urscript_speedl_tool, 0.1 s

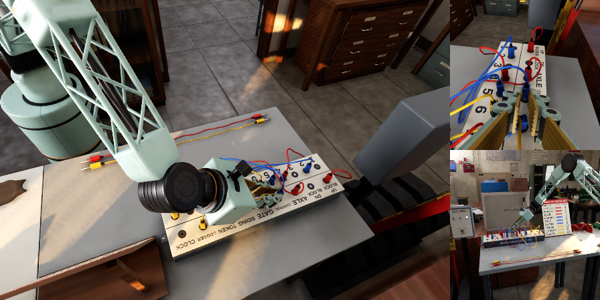R 157 595 314, 69 65 32, 38 5 -92, 13. Base. Camera 700, 4 79 62, 100 -5 0

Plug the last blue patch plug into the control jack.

speedl(in_tool([-0.042, -0.006, 0.040, 0.00, 0.00, 0.00]), a=5)
rq_move(255)
set_base([0.000, 0.000, 0.00])
